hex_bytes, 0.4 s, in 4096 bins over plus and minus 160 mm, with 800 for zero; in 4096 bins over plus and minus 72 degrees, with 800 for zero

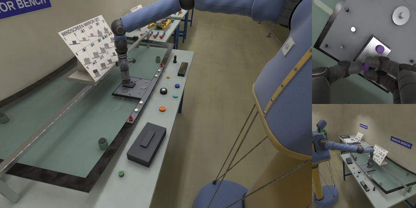R -214 633 1032, 0 100 -1, 28 -1 -96, 2, tips 0 -15 158, 15 10 160, -15 10 160. Base. Camera 701, 0 63 78, 100 0 0

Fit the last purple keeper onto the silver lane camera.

800800800800800800B7C8006FD8148008FE80980090E809800800800
